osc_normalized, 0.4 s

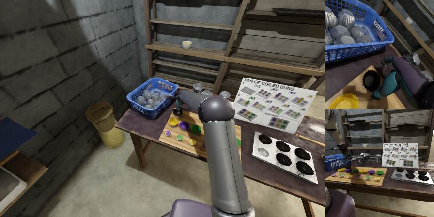R 691 324 82, 0 0 -100, 94 33 0, 91, tips 15 -6 124, 24 100 125, 6 99 125, -10 41 66, -21 39 59. Camera 19 185 743, 66 26 -71, 36 -93 0

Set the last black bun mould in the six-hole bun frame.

[0.007, -0.004, -0.221, 0.000, 0.000, 0.000, -0.91, 0.000, 0.000, 0.000, 0.000, 0.000, 0.000, 0.000, 0.000, 0.000, 0.000, 0.000, 0.000, 0.000, 0.000, 0.000]
